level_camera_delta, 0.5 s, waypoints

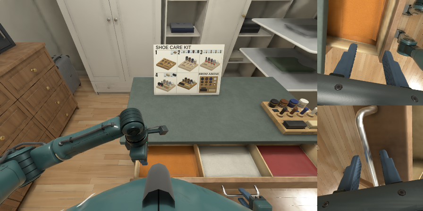R 342 660 135, -1 67 75, -1 -75 67, 32. L -52 508 236, 10 99 0, 1 -1 -100, 44. Base. Head 0 45. Camera 1425, 0 71 71, 100 0 0

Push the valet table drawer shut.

R500504505500500500500 L500500500 B500500500 E500500
